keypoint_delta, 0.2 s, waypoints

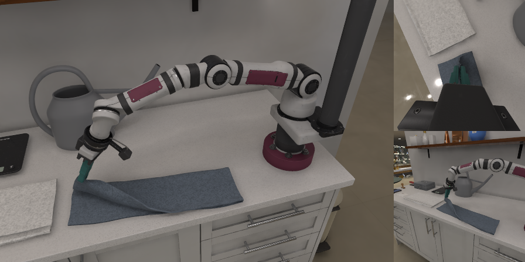R -327 612 614, -45 89 3, 26 10 96, 4. Camera 1628, -1 60 80, 100 1 0

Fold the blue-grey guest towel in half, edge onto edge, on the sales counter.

R495572465472477472462479465
